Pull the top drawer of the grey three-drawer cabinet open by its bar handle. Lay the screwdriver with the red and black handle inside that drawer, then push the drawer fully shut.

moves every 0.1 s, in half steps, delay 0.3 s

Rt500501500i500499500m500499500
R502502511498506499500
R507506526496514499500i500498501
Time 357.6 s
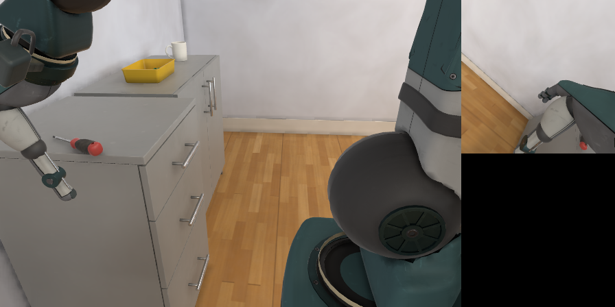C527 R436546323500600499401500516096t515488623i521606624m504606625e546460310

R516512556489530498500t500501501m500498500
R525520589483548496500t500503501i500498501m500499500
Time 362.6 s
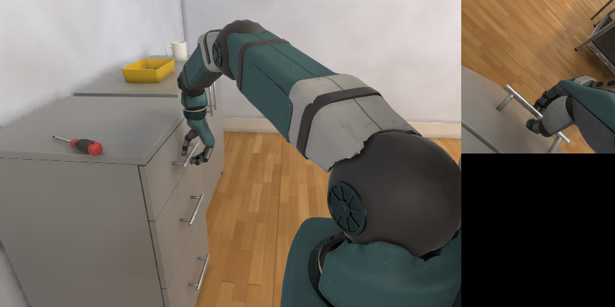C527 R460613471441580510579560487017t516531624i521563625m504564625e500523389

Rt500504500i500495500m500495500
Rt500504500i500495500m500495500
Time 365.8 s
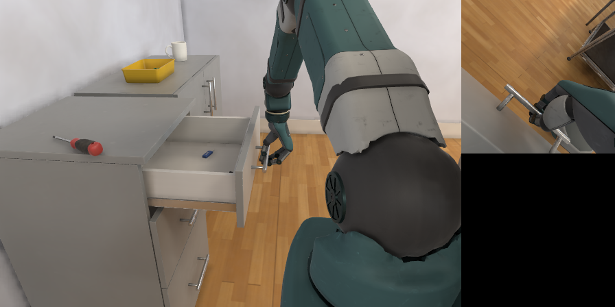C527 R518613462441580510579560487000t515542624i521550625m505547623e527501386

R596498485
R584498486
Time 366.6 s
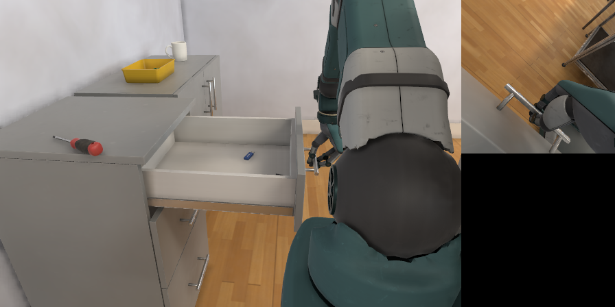C527 R550613456441580510579560487000t515542623i521550625m505547623e545498383

Rt503523489i499484492
Rt501511496i500492497m500498499
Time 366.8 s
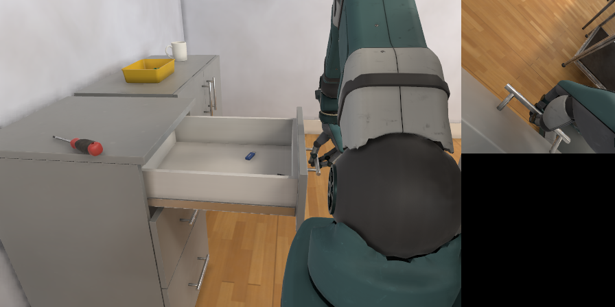C527 R551613456441580510579560487000t515542623i520551625m505547623e545498383

Rt500499500i500501500m500501500
Rt500498500i500502500m500503500
Rt500496500i500504500m500505500
Rt500488500i500515500m500514501
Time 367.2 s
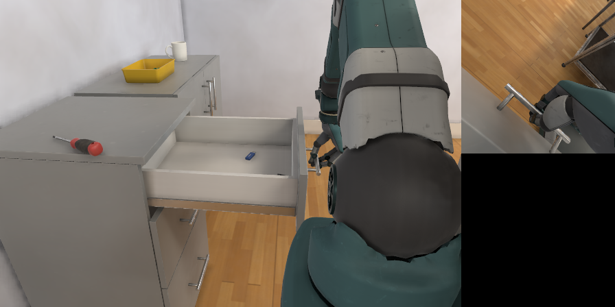C527 R551613456441580510579560487000t515542623i521551625m505547623e545498383

Rt500482500i500516500m500516502
Rt500489500i500512500m500513502
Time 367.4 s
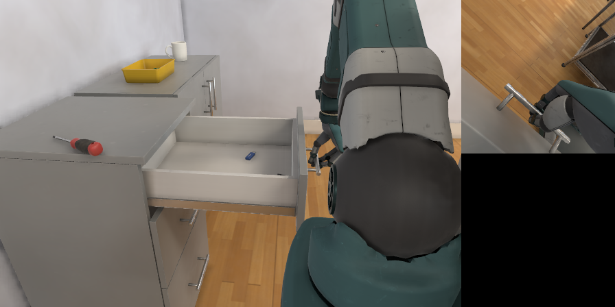C527 R551613456441580510579560487000t515540624i521552625m505548623e545498383

Ri500504500m500507501
Rt500500501
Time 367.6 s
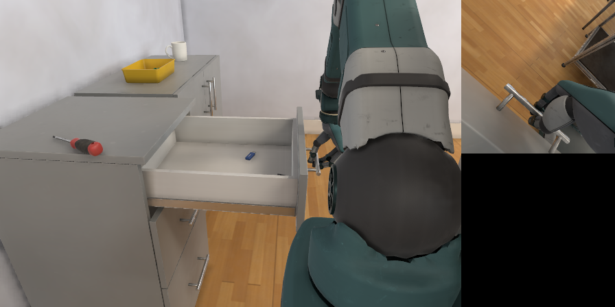C527 R551613456441580510579560487004t515536624i521557625m505554623e545498383

Ri500501500m500503500
R506490499t500496500i500504500m500505500
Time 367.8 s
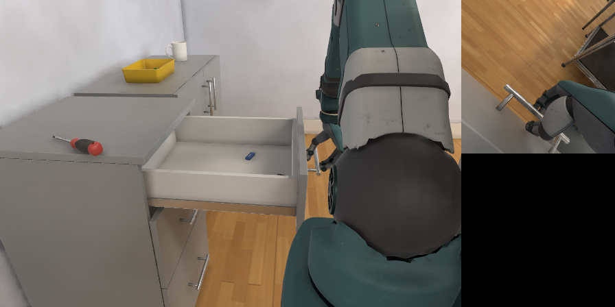C527 R551613456441580510579560487026t515525624i521567625m505565624e545498383

R517478497500502500500t500499500i500501500m500502501
R525448495503502499500t500493500i500507500m500507501
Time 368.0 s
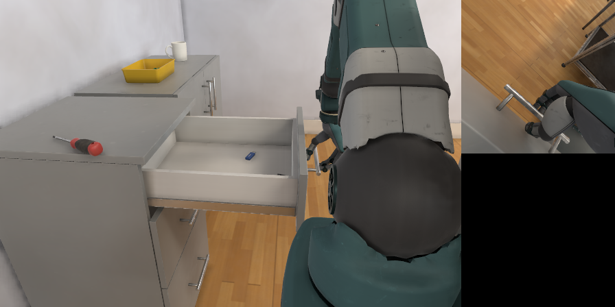C527 R551613456441580510579560487028t515525624i521568625m505567625e545498383

R527414496511498498500
R513386494518488495500i500505500
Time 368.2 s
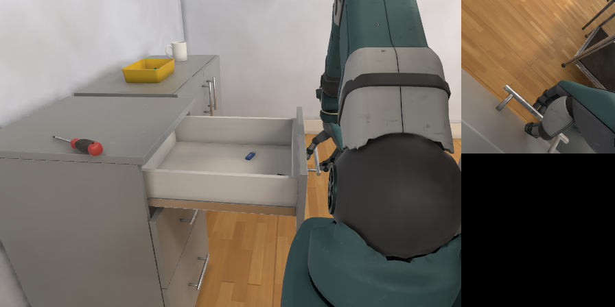C527 R552612456441580510579560487032t515523624i521570625m505570625e545498383

R493372493524478492500t500499500i500500501m500500499
R461378491528470490500t500499500i500501500m500501500
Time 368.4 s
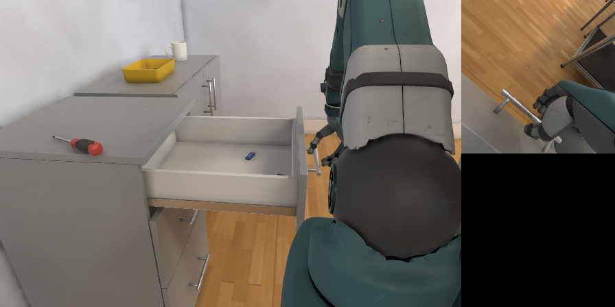C527 R554606456441580512579560487038t515521624i521573625m505573626e546495381

R432392486529462488500i500500499m499500500
R404418482527458489500t500497500i500503500m500503500
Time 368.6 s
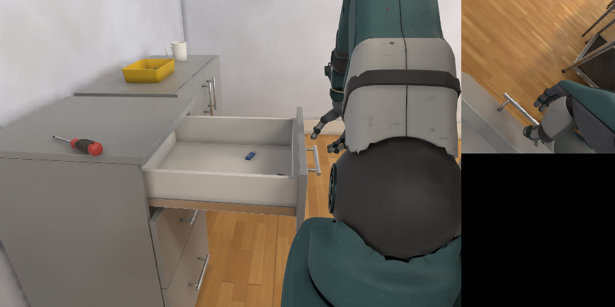C527 R556593455442580515581559496043t515518624i521576625m505576626e546488375

R382448479523458491500t500499500i500501500m500501500
R368472478520458492500t500497500i500503500m500504500
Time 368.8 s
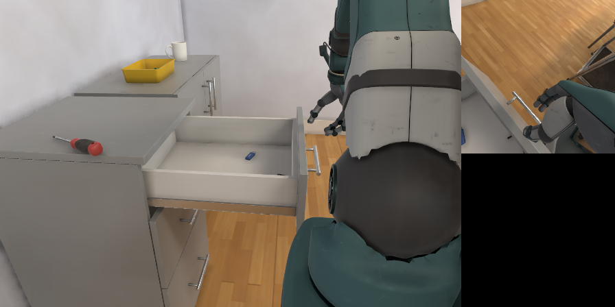C527 R551581454443580517582556511043t515518624i521576626m505576625e543479367

R362486476519458493500t500499500i500501500m500501500
R361492475518458495500t500496500i500504500m500504500
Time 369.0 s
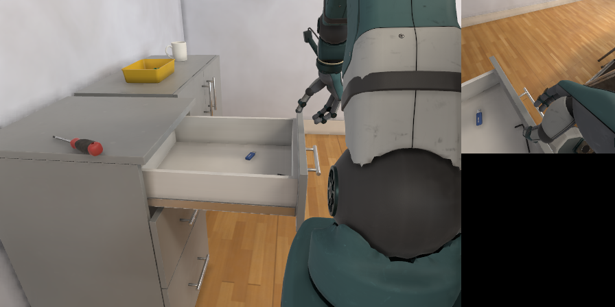C527 R541573452444581516581551529046t515517624i521577625m504577625e538473359

R361494475518458495500t500499500i500501500m500501500
R360494477519458496500t500496500i500504500m500504500
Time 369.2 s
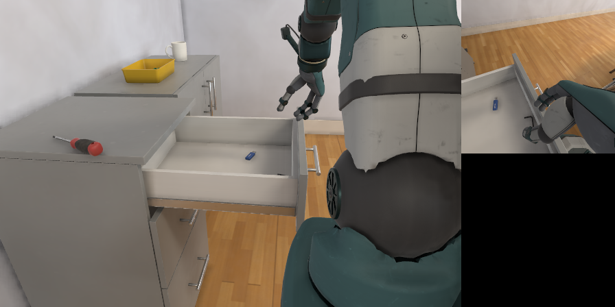C527 R528571450444582513577546544048t515516624i521578625m504579625e534469353

R361494475518460498500t500499500i500501500m500501500
R358494476518460498500t500495500i500504500m500504500
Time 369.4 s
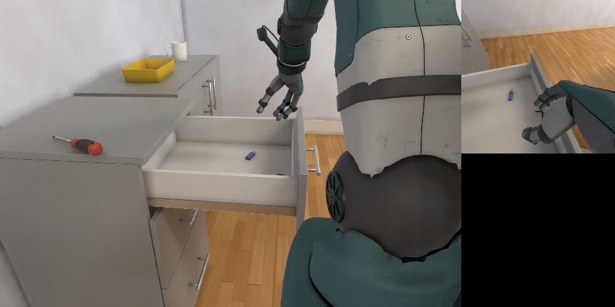C527 R514571447444582510570541558051t515514624i521580625m504580625e530467350

R358494476520460499500t500499500i500501500m500501500
R356494474520460499500t500495500i500504500m500504500
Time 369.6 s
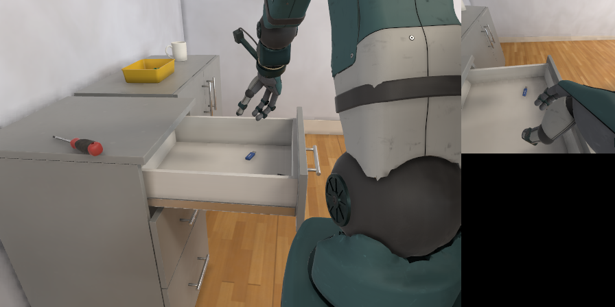C527 R501570445444583507561535571054t515513625i521581625m504582625e527466348

R357494473520460499500t500499500i500501500m500501500
R359494474520460499500t501495500i500504500m500504500
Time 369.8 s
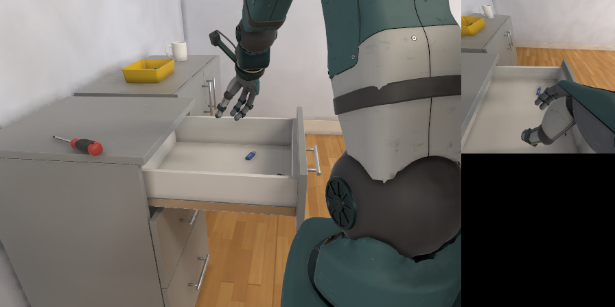C527 R487569442444583505551530581057t515511625i521583625m504583625e523466346

R358494471521462502500t501499500i500501500m500501500
R358496471521464502500t500496500i500504500m500504500
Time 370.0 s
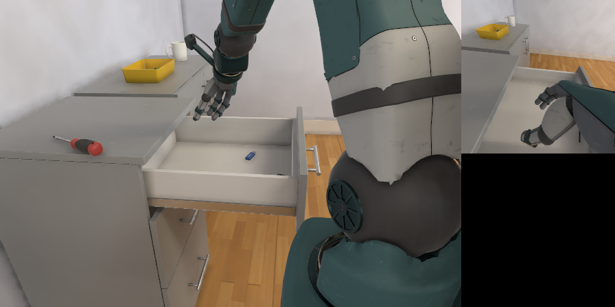C527 R473568440444583503539523589060t515509625i521584625m504585625e520466345

R360494472521464502500t500499500i500501500m500501500
R360496472519466503500t500495500i500504500m500504500
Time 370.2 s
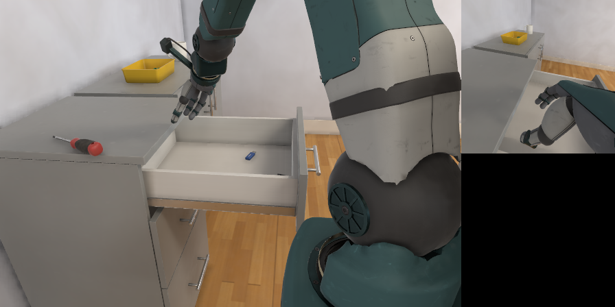C527 R460568437445583501526516595064t515508625i521586625m504586625e516467345

R360494472521468504500t500498500i500501500m500501500
R363496472521470504500t500496500i500504500m500504500
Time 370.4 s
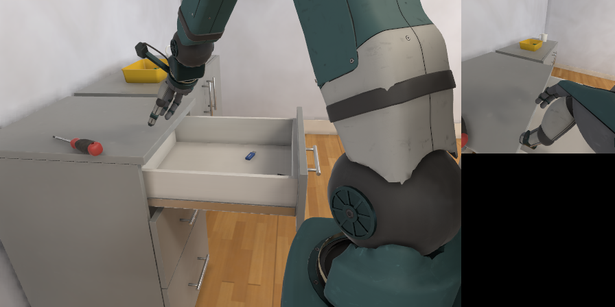C527 R446567435445583500513509599066t515506625i521588625m504588625e512468346

R371496474521472504500t500498500i500502500m500502500
R392496479517478504500t500497500i500503500m500503500
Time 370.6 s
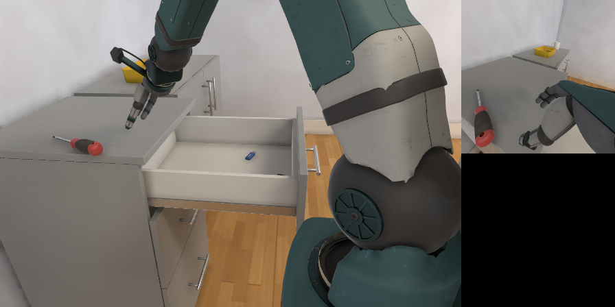C527 R432566432444583499501502600070t515504625i521589625m504589625e507470347

R424498484511484505500m500502500
R458498491505492503500
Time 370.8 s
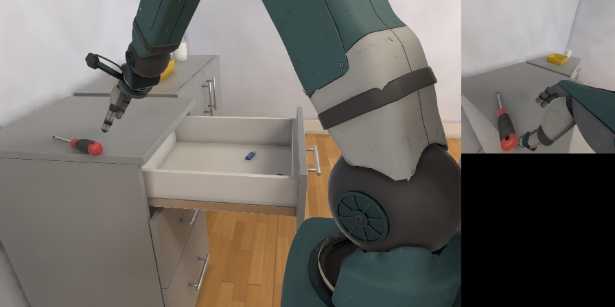C527 R419566429444583499490495599073t515503625i521591625m504591625e502472348

R482500495
R494500498
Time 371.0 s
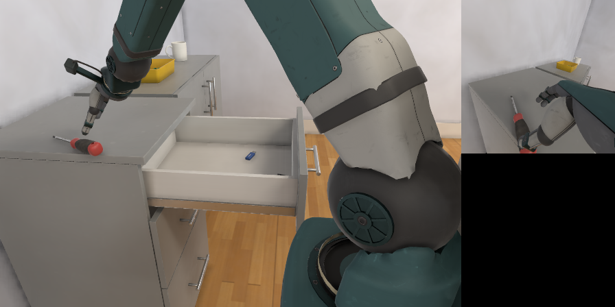C527 R409565428443582499483489598076t515501625i521592625m504592625e497475349

hold
Ri500499500m500499500
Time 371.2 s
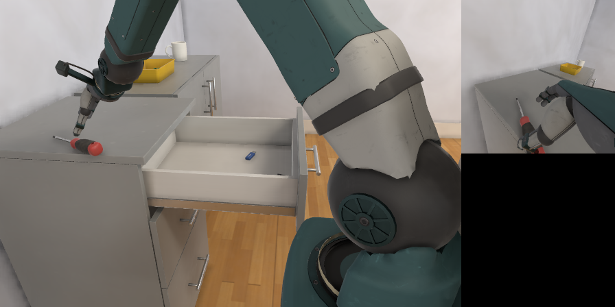C527 R406565427442582499481487597077t515501625i521592625m504593625e495476349

R500510500502502504500t500502500i500498500
R501524498502504511500t500508501i500495501m500497500
R501546498503506514500t500504500i500497500m500498500
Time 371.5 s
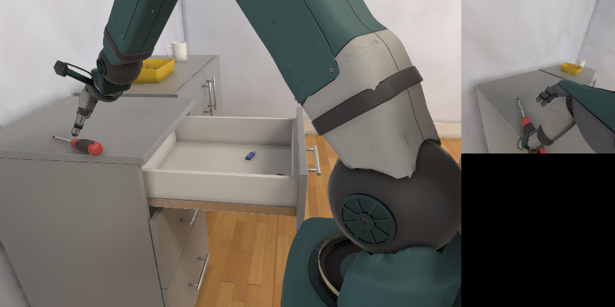C527 R405565427442581499481487597077t515501625i521593625m504593625e495476349

R502560501503506517500t500512500i500492500m500495500
R502560501503504514500t500501500i500499500m500498500
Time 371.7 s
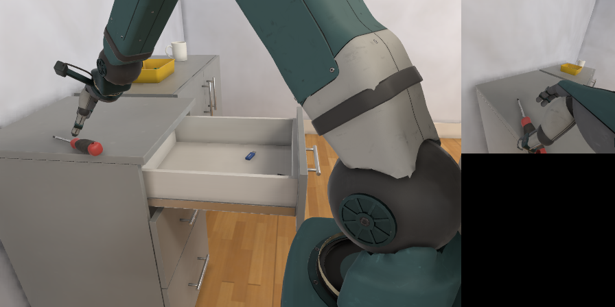C527 R405565427442581499481487597077t515501625i521592625m504593625e494477350

R500548500t500496500i500503500m500501500
R501528498
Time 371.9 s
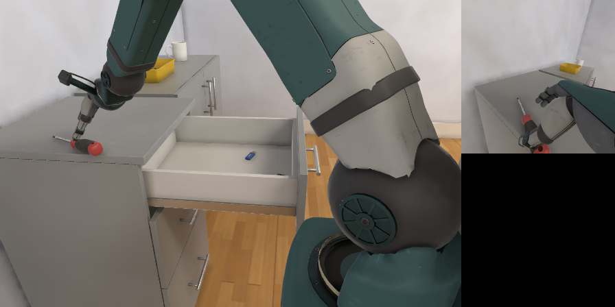C527 R405570427437578502484485598069t515506625i521589626m504591625e493478351

R500512500t500496499
R502502501
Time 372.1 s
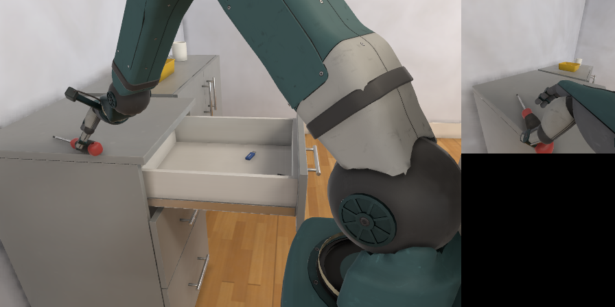C527 R405575427434575503486483598063t515510625i521585626m504589625e491481354

R500500500500500500500t500499500m500499500
Rt500511500i500490500m500488500
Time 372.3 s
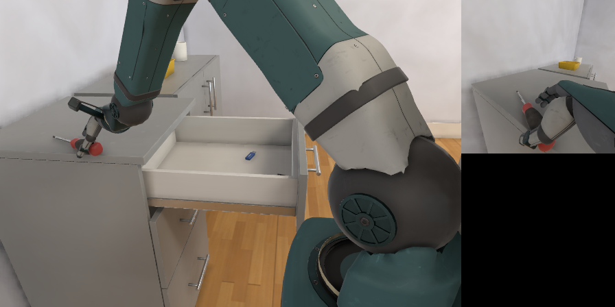C527 R405579427433574504487483598070t515505625i521589626m504590625e489483355

Rt500512500
Ri500490500m500488500
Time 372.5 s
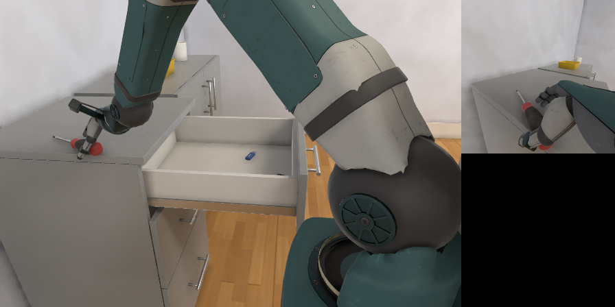C527 R405580427433574504487483598071t515504624i521590626m504590625e489483355

Rt500510500i500489500m500488500
Rt500510500i500487500m500488500
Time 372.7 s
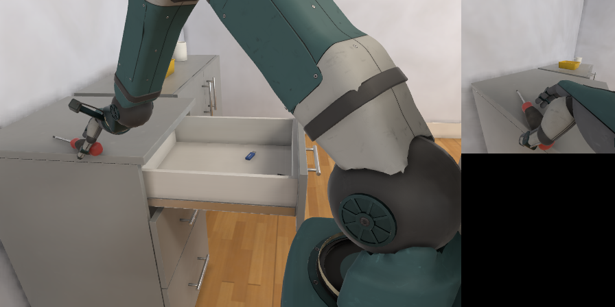C527 R405580427433574504487483598061t515509625i521585626m504584626e489483355

Rt500510500i500488500m500494500
Rt500496500i500500499m500495500
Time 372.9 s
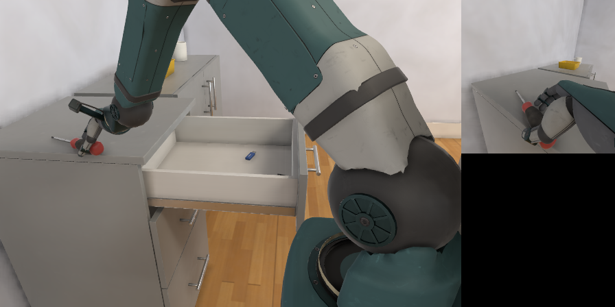C527 R405580427433574504487483598048t515515624i521579626m504577626e489483355

Rt501505499i499494498m500498499
R500502500t501510498i499491498m500495499
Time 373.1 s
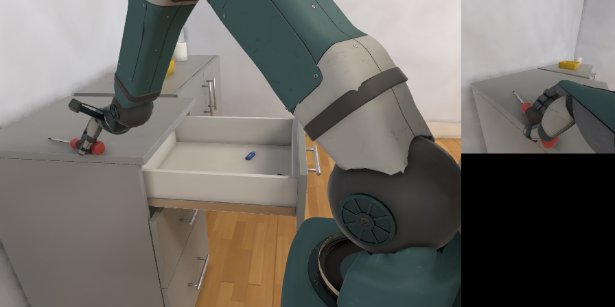C527 R405580427433574504487483598035t515521625i521572626m504569626e489483355

Rt501512498i499490499
Ri500490498m500496499
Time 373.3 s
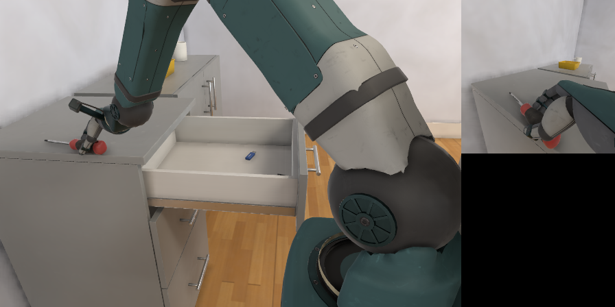C527 R405580427433574504487483598036t515519625i522572626m504568626e489483355

R499502497t500511498i500490498
R499504497t500512497i500489497m500496498
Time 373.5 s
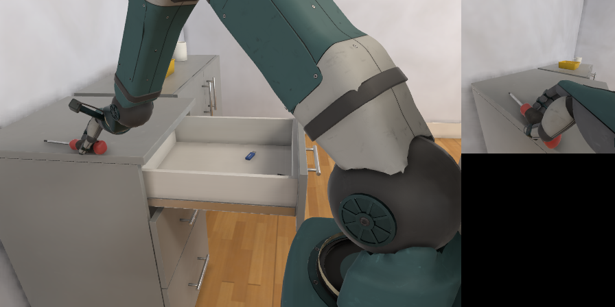C527 R405580427433574504487483598031t516522624i521570626m504566625e489483355

Rt500513497m500495498
R497504498t500513497i499488497
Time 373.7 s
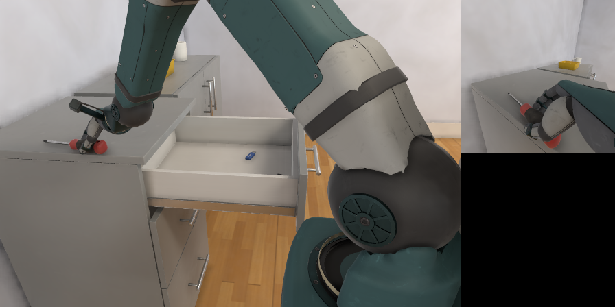C527 R405580427433574504487483598031t516522624i521569626m504566625e489483355

R497506498t500514497i499487497
Rt501515497m500494498
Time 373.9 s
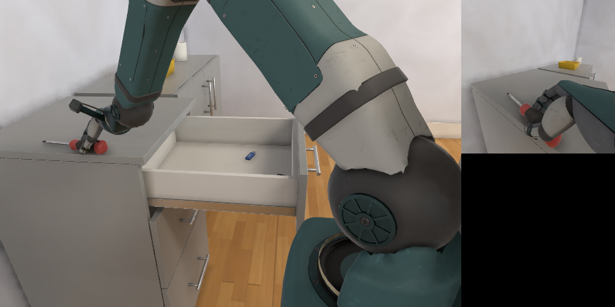C527 R405580427433574504487483598030t516523624i522569626m504566625e489483355

Rt501516496i499486496
Rt501517496
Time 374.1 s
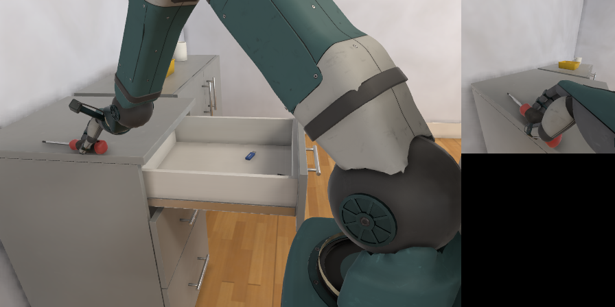C527 R405580427433574504487482598030t515523624i522569626m504566625e489484355

Rt501518496i499485496m501494498
Rt501519496i499484496
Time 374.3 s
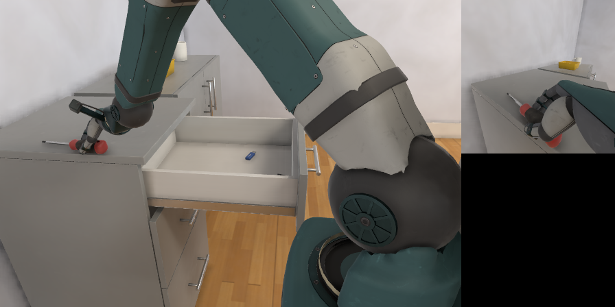C527 R405580427432574504487482598029t516523624i522569626m504566625e489484355

Rt501520495m501493498
Rt501521494i499483495m500493497
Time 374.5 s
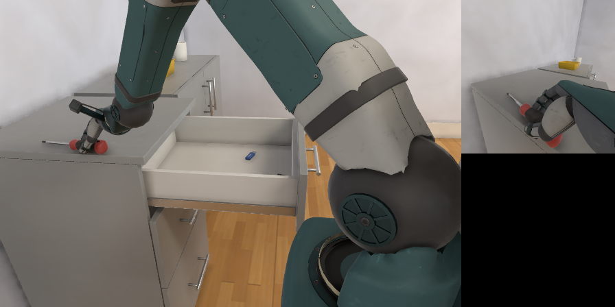C527 R405580427432574504487482598029t516524624i521569625m504565625e489484355

R498496496
R498480496t501522493i499481494m500492496
R499452497
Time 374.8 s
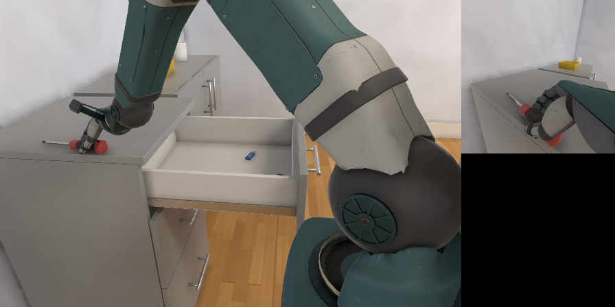C527 R405580427432574504487482598029t516524624i521569626m504566625e489484355

R503424502t502525492i499479493m501489496
R522414514499506502500
